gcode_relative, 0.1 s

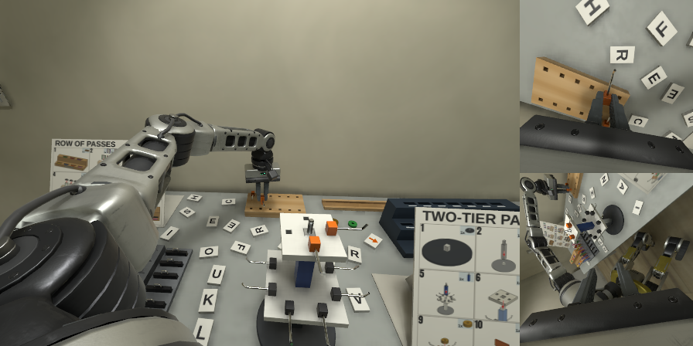R 304 -108 1132, -17 68 -71, 18 -68 -71, 36. L 501 501 855, 1 0 -100, -82 58 0, 13. Base. Head 48 29. Camera 101 68 1277, 58 65 -49, 74 -67 0

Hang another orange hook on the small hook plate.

T2 G91 G1 X-10.2 Y-16.7 Z14.4 A0.1 B-0.2 C10.1 S0.0
